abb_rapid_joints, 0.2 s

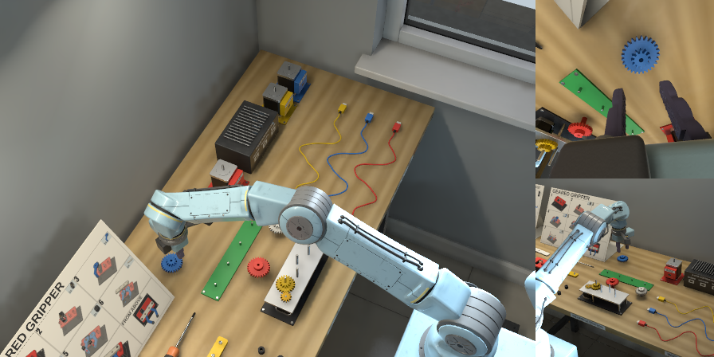R joints 4 65 26 49 -49 83 -76, 750 66 86, 0 0 -100, 93 -37 0, 39. Torso joints 486. Camera 119 715 1603, 29 -51 -81, -89 -45 -4
MoveAbsJ [3.8,65.1,25.8,49.1,-48.8,83.2,-75.9], vmax, fine, tool0;
g_MoveTo 38.8;
Set_torso [485.5];

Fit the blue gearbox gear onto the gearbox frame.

MoveAbsJ [2.5,69.0,25.8,42.1,-50.4,86.7,-85.2], vmax, fine, tool0;
